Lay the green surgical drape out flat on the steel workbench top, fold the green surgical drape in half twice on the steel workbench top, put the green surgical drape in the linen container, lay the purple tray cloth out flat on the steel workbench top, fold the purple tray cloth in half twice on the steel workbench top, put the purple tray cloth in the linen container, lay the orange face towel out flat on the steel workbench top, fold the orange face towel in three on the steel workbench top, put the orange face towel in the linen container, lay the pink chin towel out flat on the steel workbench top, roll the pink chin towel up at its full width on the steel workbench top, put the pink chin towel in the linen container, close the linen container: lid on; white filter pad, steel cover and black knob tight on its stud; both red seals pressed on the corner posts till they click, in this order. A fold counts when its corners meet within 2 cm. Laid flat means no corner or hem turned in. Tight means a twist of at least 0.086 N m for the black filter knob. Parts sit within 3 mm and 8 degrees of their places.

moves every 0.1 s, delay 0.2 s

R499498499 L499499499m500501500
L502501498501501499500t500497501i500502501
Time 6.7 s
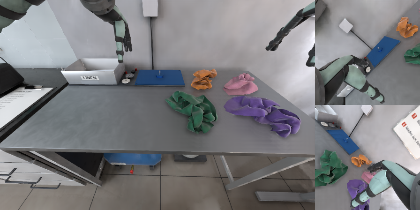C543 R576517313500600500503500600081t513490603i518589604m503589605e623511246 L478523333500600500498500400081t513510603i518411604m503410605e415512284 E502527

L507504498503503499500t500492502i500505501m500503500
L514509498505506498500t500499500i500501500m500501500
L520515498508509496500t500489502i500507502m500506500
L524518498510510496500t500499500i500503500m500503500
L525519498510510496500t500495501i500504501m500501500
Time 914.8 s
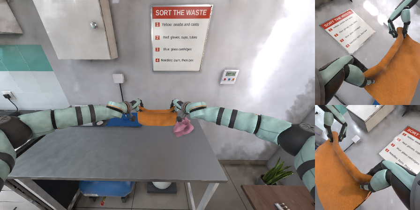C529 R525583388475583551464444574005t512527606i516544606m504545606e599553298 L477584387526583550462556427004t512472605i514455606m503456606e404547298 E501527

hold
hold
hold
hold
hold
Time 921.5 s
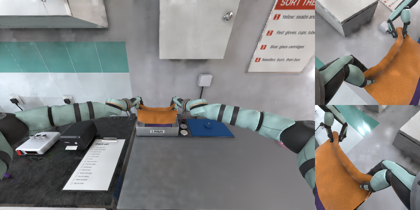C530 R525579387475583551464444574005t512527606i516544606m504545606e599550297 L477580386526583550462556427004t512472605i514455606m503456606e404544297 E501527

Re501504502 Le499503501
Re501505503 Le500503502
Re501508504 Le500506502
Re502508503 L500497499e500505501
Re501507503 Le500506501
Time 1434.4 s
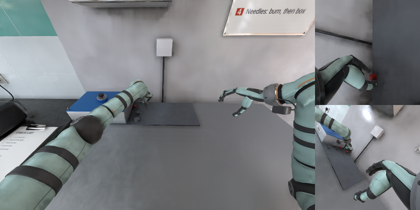C537 R573562334475595521462471588062t513502605i518577605m503577605e610590269 L481602397466590528436500423017t513481605i513440605m506464562e447563302 E501527

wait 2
Lt500498500i500502500
Lt500495500i500505500
hold
Lt500495500i500505500
Lt500496500i500505500
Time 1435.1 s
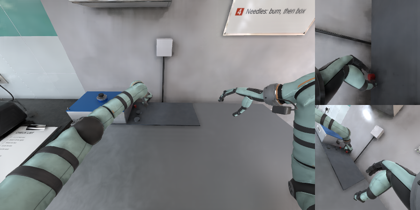C537 R573562334475595521462471588062t513502605i518577605m503577605e610590269 L481603397466590528436500423014t513480605i513442605m506464562e447563302 E501527

Lt500496500i500505500
Lt499496500i500505500
Lt499495500i500506500
Lt500498499i500503499
Lt501494498i501507498m500500498
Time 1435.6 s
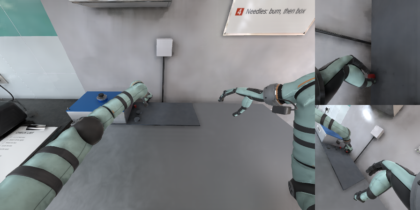C537 R573562334475595521462471588062t513502605i518577605m503577605e610590269 L481603397466590528436500423005t513474605i513448606m506464562e447563302 E501527

Lt502490496i502510496m500500497
L499498498
Lt501489497i502511496m500500497
Lm500500497
hold
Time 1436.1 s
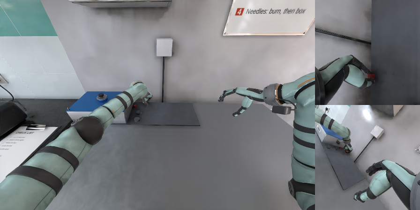C537 R573562334475595521462471588062t513502605i518577605m503577605e610590269 L481603397466590528436500423003t513473604i513450605m506464560e447563302 E501527

Lm500500497
L498497497
L499495498
L499490498m500500498
L499484497
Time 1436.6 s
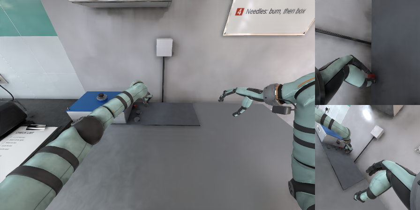C537 R573562334475595521462471588062t513502605i518577605m503577605e610590269 L481603397466590528436500423003t513473604i514450605m506463556e447563302 E501527

L498476497
L496470498t502489497m500499498
L495465498
L494463497
L492468497e497482501
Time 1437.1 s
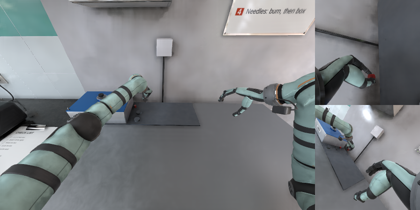C537 R573562334475595521462471588062t513502605i518577605m503577605e610590269 L480592397466590528436500423004t513473604i514450605m506463553e446557303 E501527

L490475498
L486480498
L480484499
L475487500
L473489499
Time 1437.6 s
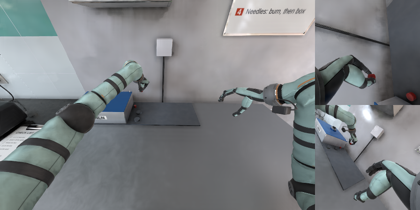C537 R573562334475594521462471588062t513502605i518577605m503577605e610590269 L476578397466590528436500423004t513473604i514450605m506462553e442551303 E501527

L475492499
L478496499
L481500498
L484502498
L488502498
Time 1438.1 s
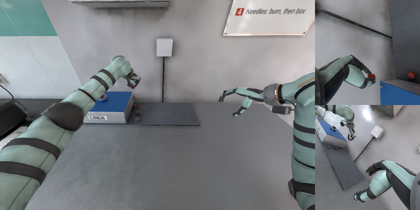C537 R573562334475595521462471588062t513502605i518577605m503577605e610590269 L463574398467590528436500423004t513473604i514450605m506462553e435551303 E501527

L492502499
L496501499
L498500498
hold
hold
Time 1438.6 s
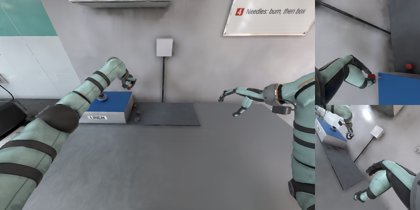C537 R573562334475595521462471588062t513502605i518577605m503577605e610590269 L458576398467590528436500423004t513473604i514450605m506462553e431552302 E501527

hold
hold
L500498498
hold
L500499498
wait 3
L499499497t502483494i502515494
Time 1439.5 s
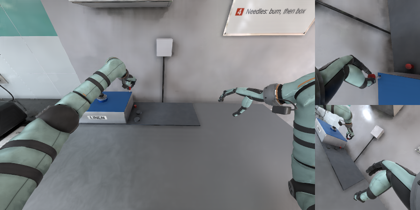C537 R573562334475595521462471588062t513502605i518577605m503577605e610590269 L458576398466590528436500423004t513473604i514450605m506462553e431552302 E501527

L499500497t503478491i504520491
L498501497
L498501497i504521491
L499501496
hold
L499499497
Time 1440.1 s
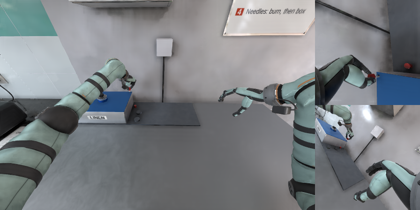C537 R573562334475595521462471588062t513502605i518577605m503577605e610590269 L457577397466590528436500423003t514472604i513450605m506462553e430553302 E501527

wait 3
L499499498
hold
L499500498
L499500498
L499501498
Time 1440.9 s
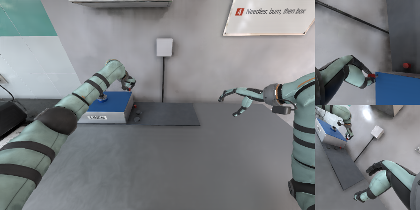C537 R573562334475595521462471588062t513502605i518577605m503577605e610590269 L457577397466590528436500423002t514471604i513450605m506462553e429554302 E501527

L499501498
L499501498
L499501498
L499501498t501480492i504522490
L499501498
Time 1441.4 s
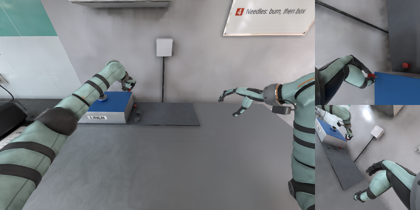C537 R573562334475595521462471588062t513502605i518577605m503577605e610590269 L457578397466590528436500423002t514471604i513450606m506462553e429554302 E501527

hold
L499500498
L499501498
L499501497
L499500497
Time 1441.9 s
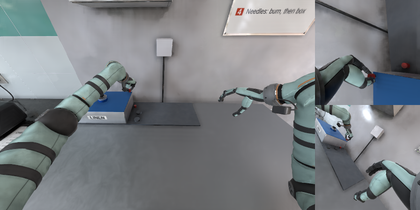C537 R573562334475595521462471588062t513502605i518577605m503577605e610590269 L457580397466590528436500423002t513471604i513450606m506462553e429555302 E501527

L499500498
L498501498
L499501498
hold
hold
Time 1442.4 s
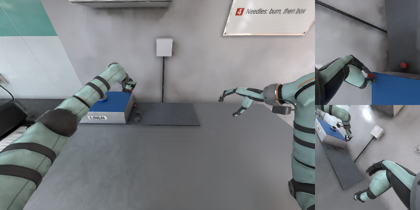C537 R573562334475595521462471588062t513502605i518577605m503577605e610590269 L457581397467590528436500423002t513471604i513450606m506462553e429556301 E501527

L498501498
hold
L499499498
hold
hold
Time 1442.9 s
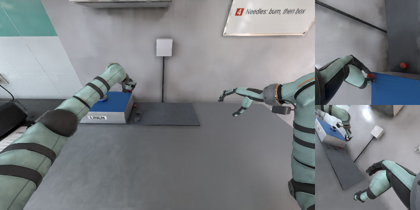C537 R573562334475595521462471588062t513502605i518577605m503577605e610590269 L457581397467590528436500423002t512471604i513450606m506462553e429556302 E501527

hold
Lt504480492
hold
Lt504479492i504524489
Lt505474488i506528485
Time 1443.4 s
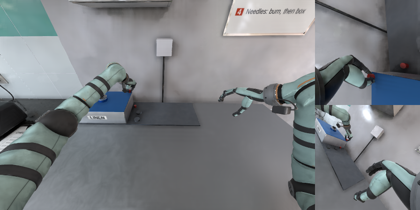C537 R573562334475595521462471588062t513502605i518577605m503577605e610590269 L457581397466590528436500423002t512471604i513450606m506462553e429556302 E501527

L498500498
Li506529484
Lt504473488
L498501498
hold
hold
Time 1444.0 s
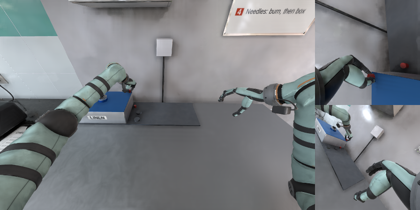C537 R573562334475595521462471588062t513502605i518577605m503577605e610590269 L457581397467590528436500423002t513471604i513450605m506462553e429556302 E501527

L498502499499500500500
hold
L499502498
hold
L498503498
hold
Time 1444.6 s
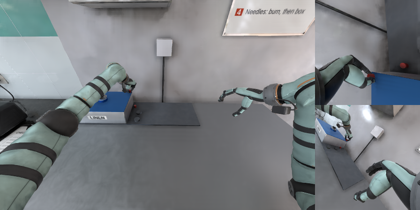C537 R573562334475594521462471588062t513502605i518577605m503577605e610590270 L457581397467590528436500423002t513471604i513450605m506462553e429556302 E501527

L498503498
hold
L498503499
L498503498
L498504498
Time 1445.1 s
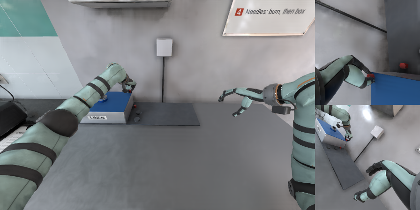C537 R573562334475594521462471588062t513502605i518577605m503577605e610590270 L457581397467590528436500423002t512471604i513450605m506462553e429556302 E501527

hold
L498504498
L498505498
hold
L498505499
hold
Lt506473487i506528485
hold
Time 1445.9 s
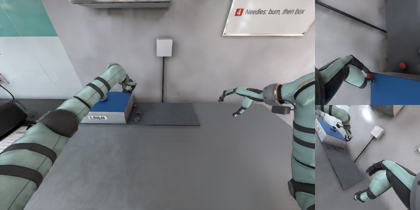C537 R573562334475594521462471588062t513502605i518577605m503577605e610590270 L457582398467590528436500423002t512471604i513450605m506462553e429556302 E501527

hold
L498504499
L498503499
L498501498
L498500498
L498500498
L498499498
L499498498
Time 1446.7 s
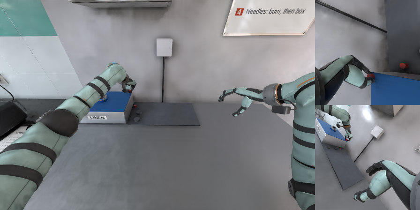C537 R573562334475595521462471588062t513502605i518577605m503577605e610590269 L457581397467590528436500423002t513471604i513450605m506462553e429556302 E501527

L499498498
L499498498
L499497498
hold
L499497498
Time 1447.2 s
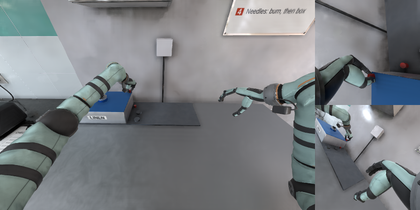C537 R573562334475595521462471588062t513502605i518577605m503577605e610590269 L457581397467590527436499424002t514471604i513450605m506462553e430555302 E501527

hold
L499497497
hold
hold
hold
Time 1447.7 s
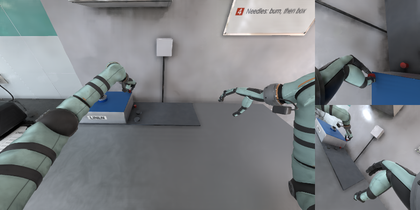C537 R573562334475595521462471588062t513502605i518577605m503577605e610590269 L457581397467590527436499424002t515471604i513450605m506462553e429555301 E501527

Lt501486495i503515494
Lt500501500i500501500
Li500499500
Lt500502500i499499500
Lt500502500i500499500
hold
Li500500499
hold
Lt499505500i499495499m500500502
Lt499508500i499491499m500501504
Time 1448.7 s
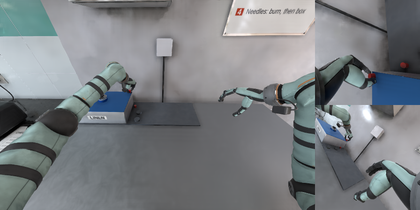C537 R573562334475595521462471588062t513502605i518577605m503577605e610590269 L457581397466590527436499423007t515474604i513447606m506462553e429555302 E501527

Li500492500
Lt499504500i500496500m500501506
Lm499500505
Lm499500505
Lt499500500
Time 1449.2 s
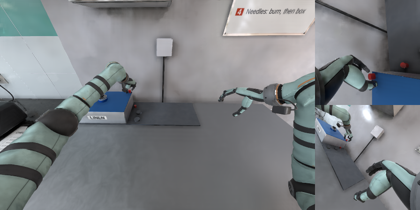C537 R573562334475595521462471588062t513502605i518577605m503577605e610590269 L457581397466590527436499423018t514482604i513439605m506464558e429555302 E501527

Lm500500502
hold
hold
L499494498
L499489498
L500486498
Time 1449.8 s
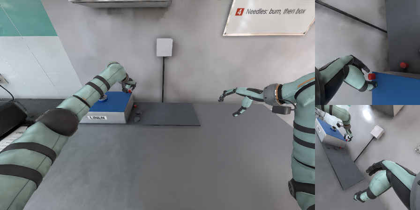C537 R573562334475595521462471588062t513502605i518577605m503577605e610590269 L457580397466590527436499423018t513482604i513439605m505464562e429555302 E501527

L501486497500498499500
L505490495500493498500
L509494493499488498500
L514496491499486498500
L516497489499485497500
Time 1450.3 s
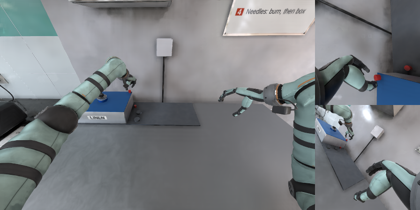C537 R573562334475595521462471588062t513502605i518577605m503577605e610590269 L459575396466591523444500417018t513482605i513439605m505464562e431552302 E501527

L514498488499485497500
L510499489499486497500i500501500
L506502489499486497500
L503507490499486496500
L501513491499486496500
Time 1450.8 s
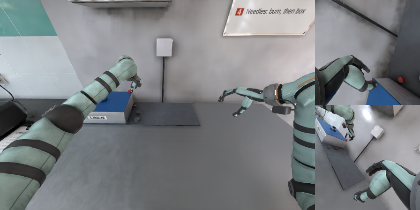C537 R573562334475595521462471588062t513502605i518577605m503577605e610590269 L466575391466593513466501406018t513482604i513439605m505464562e434552303 E501527

L500517492498486496500i500499500
L500519494499488497500i500501500
L499518496499491498500
L498518497499495499500
L498518498
